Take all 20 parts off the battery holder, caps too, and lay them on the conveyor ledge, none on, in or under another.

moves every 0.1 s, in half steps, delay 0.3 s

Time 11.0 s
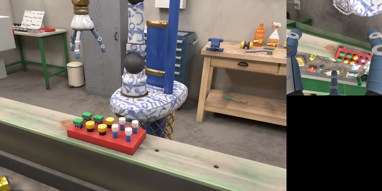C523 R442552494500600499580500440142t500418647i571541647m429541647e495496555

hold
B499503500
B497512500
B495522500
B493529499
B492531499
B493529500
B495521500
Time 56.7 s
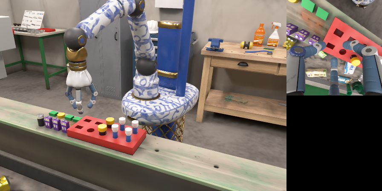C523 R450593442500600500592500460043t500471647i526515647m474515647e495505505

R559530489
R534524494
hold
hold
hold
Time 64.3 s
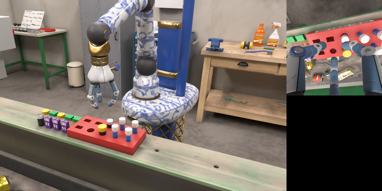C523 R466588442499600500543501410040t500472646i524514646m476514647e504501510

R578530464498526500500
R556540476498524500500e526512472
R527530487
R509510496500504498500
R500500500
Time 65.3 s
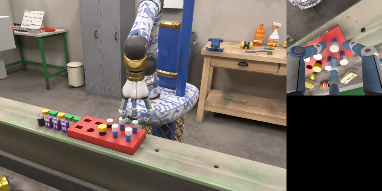C523 R498595427500600500512500401040t500472646i524514646m476514647e513505501

R500508500t500505498i493496497m508495496
Rt500511494i485491491m516490490
R500502500t500518489i477487484m524486483
R498502500t500519490i477487485m524486484
R493500503i477487485m524486484
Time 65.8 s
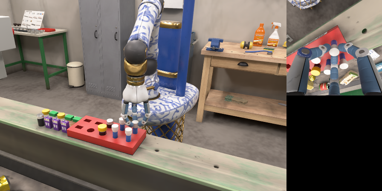C523 R498599427500600500512500401020t500482647i516509647m484509647e513506500

R487498506
R482498509i477488485
R484494507
R487490506500502502500
R489484504
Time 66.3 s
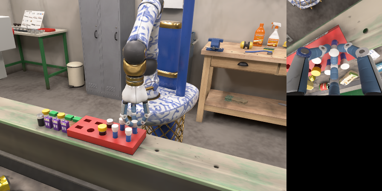C523 R497599427500600500512500401016t500483645i515507645m486508645e513505500

R491482504
R500484500i474490484m522482483
R507486497
R511492496t500513493i478492488m519485487
hold
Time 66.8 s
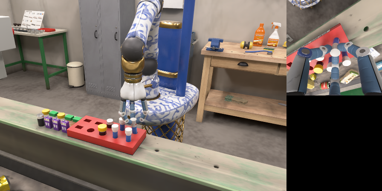C523 R496597428500600500511500401016t500485645i516507645m488510646e512505502

Rt500515492m522486485
hold
Ri479491488m525487484
hold
R513496498i480491488m523488485
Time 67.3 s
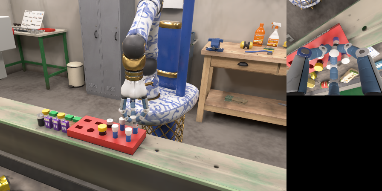C523 R496595428500600500511500401016t500484645i513508645m485507646e513505502

R531490496t500514493i481492490m522488487
R552498494t500513494i482493491m520489488
R567522491t500512494i483493491
R569546491t500511494m519489488
R560562493i484493492m519490489
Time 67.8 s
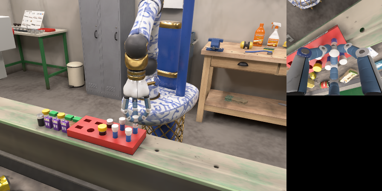C523 R499594427500600500511500401016t500484645i514508645m485508646e514504502

R540568495t500511495i484494492
R519568498
R506554501t500510495m518490489
R500534502
R500516502i485494492
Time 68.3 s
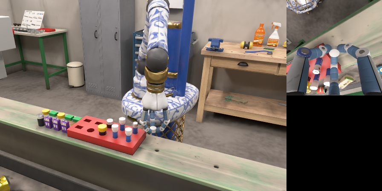C523 R515606425500600500511500401017t500484645i514508645m485508646e519508497

R500506500m518491490
hold
hold
R500500500t500505498i492497497m510495496
Rt500499500i499500500m500499500
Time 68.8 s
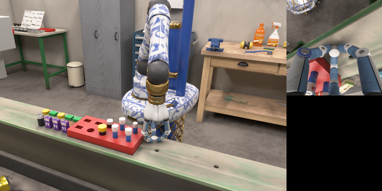C523 R516615425500600500511500401017t500484645i514508645m485508646e520510494

Ri501500500m499500500
Rt500499500i501501500m499501500
Rt500499500i501501500m498501500
R498498500t500498500i502502500m498502500
R500494500t500493500i505504500m494504500
R498486500i505504500m494504500
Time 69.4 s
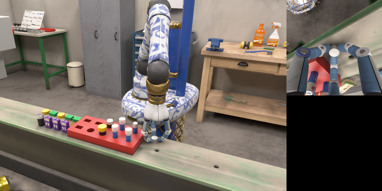C523 R516615425500600500511500401021t500482646i516509646m484509646e520510494

R493456497m496503500
R483424491t500498501
R461412482
R438414472
R420428462
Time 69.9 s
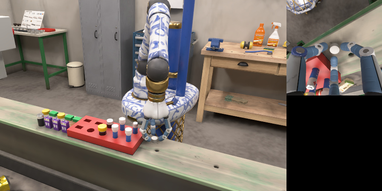C523 R515611425500600500511500401034t500475646i521513646m478513646e519509495

R416448461e479518470
R431496468
R453532479i501500500
R476534489
hold
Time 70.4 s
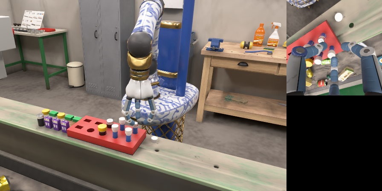C523 R499591418500600500511500401036t500474647i522513646m477513646e513509495

hold
hold
R500514500t500503500i498499500m502499500
R500526500t500509500i494496500m507496500
R500522500t500511500i491494500m510494500
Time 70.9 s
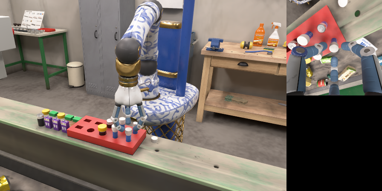C523 R492595415500600500511500401036t500474647i523513646m477513646e512511490

Rt500502499i497498499m503498499
R500502502t500509496i488493495m511493495
R496500501t500517491i480489488m520489488
R487498504t500521489i475486484m525486484
R482498509
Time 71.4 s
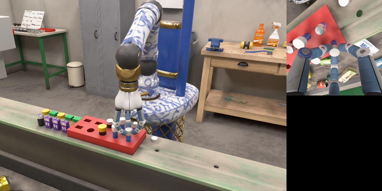C523 R492599415500600500511500401021t500482647i517509646m484509647e512512489

R484494507t500518490m525486483
R487488506m525485483
R489484504i476488485
R493484505
R500484500
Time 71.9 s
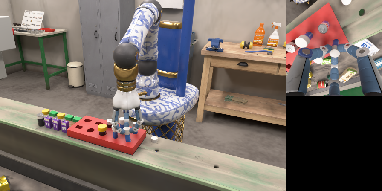C523 R491599415500600500511500401016t500486645i515508645m485509646e511512490

R507484497i473489484m522482484
hold
hold
Ri477489485m525486483
hold
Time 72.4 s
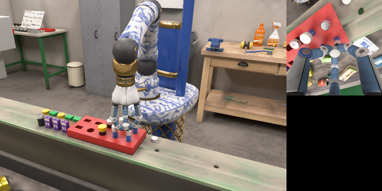C523 R490596416500600500511500401016t500486645i515507645m486510645e511511491

hold
hold
R526494505t500515492i481489488m525489485
R553492510t500514493i483490489m523490486
R574500516t500513494i484490490m522490487
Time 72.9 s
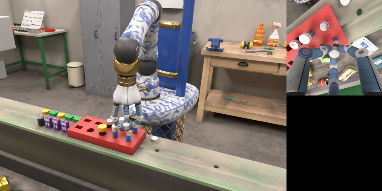C523 R491595415500600500511500401016t500486645i512509645m483508646e511511491

R582512518t500512494i484491491m521490488
R584522518i485492491m520491488
R582530518
R572544516t500512495i485493492m519491489
R562556514t499511494m519491489
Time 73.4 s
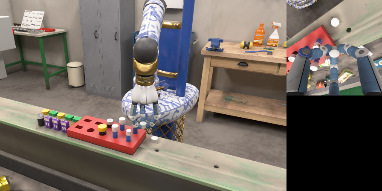C523 R505596418500600500511500401016t500485646i513508645m484508646e516509495

R543562510
R522560504
R508544502
R502528502
hold
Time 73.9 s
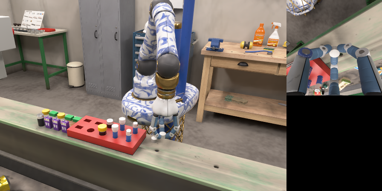C523 R523610422500600500511500401016t500485645i514508645m484509646e522510494

R500502500
hold
Rt499510495
Rt499508496i488495494m514493492
Rt500503499i496498498m505498498
R500498500t500499500i501500500m499500500
Rt500499500i501501500m499500500
R498500500t500498500i501501500m499501500
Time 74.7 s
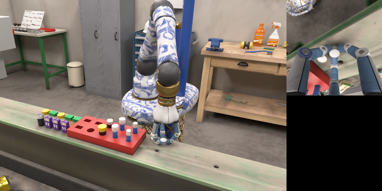C523 R524615422500600500511500401017t500485645i514508645m484509646e523512492

Rt500498500i501501500m499501500
R500498500t500495500i504502500m497502500
R500494500t500495500i504502500m495503500
R500486500t500496500m497502500
R496458501t500497501i502501501e503488517
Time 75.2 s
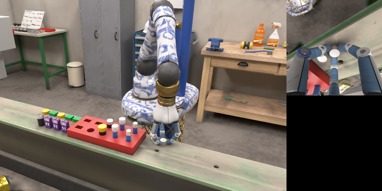C523 R524615422500600500511500401022t500482646i516510646m482510646e523512492

R489430502
R464422507
R437430512
R415448516
R409466517
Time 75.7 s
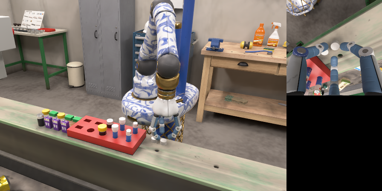C523 R523609422500600500511500401032t500476646i520512646m479512646e522509495

R418490515
R437508512
R464512507
hold
R498500502
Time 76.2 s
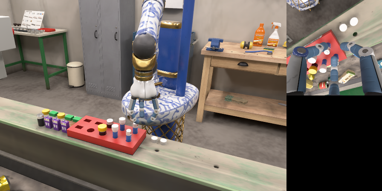C523 R502595426500600500511499401032t500476647i521512647m479512646e514505502

hold
R500502500t500503500i497498500m502499500
R502514500t500509500i492496500m507496500
R502526500t500512500i489494500m510494501
R500522500t500506500i495497500m510494500
R500512500t500505500i495497500m505497500
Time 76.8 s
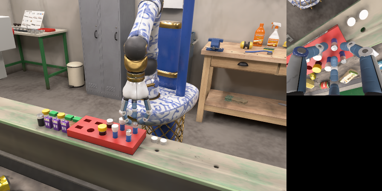C523 R498596427500600500511500401031t500476647i520512647m479512646e513505501

R500506502t500504498i495497497m504498497
Rt500508496i489495494m508496495
R500496500t500511494i485492491m513493492
R500484498m514492492
R501460496i486491491
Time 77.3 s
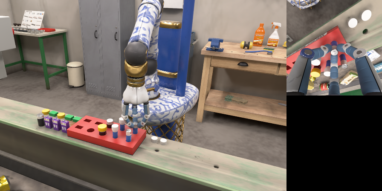C523 R498600427500600500511500401014t500486647i513507648m486508648e513506500

R504442491t500510495
R512452460
R522480429
R525512413
R524532419
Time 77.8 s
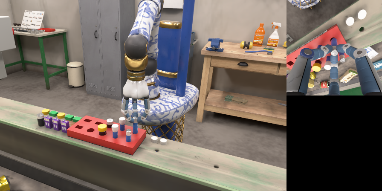C523 R498593426500600500511500401012t500487646i512507647m486507647e513505502

R515550446
R507558473e510528467
R503546493
R502526498
R500512500
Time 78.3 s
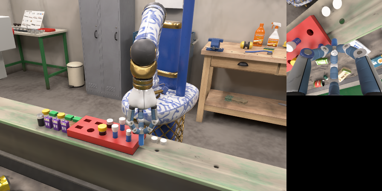C523 R503595409500600501511501401012t500487646i512507647m486507647e515515486

hold
hold
R498504500t500505498i493496497m507497497
Rt500501500i499500500m500500501
Rt500499500i501500500m499500500
Rt500498500i501501500m499501500
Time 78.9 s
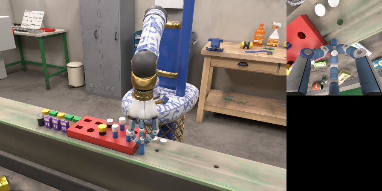C523 R504603407500600500511500401012t500487646i512507646m487507646e516517484

Rt500498499i501501499m499501499
R500498502t500497500i502501500m498501500
R500494502t500493500i507504500m494504500
R500486500i506503500m495503500
R498460500i504502500m497502500
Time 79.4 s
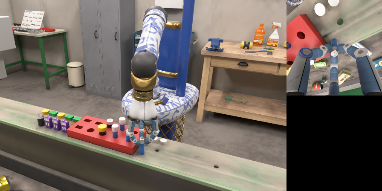C523 R504603407500600500511500401017t500484646i514508647m485508647e516517483

R493440505
R471448521
R451472533
R448504535
R457526530
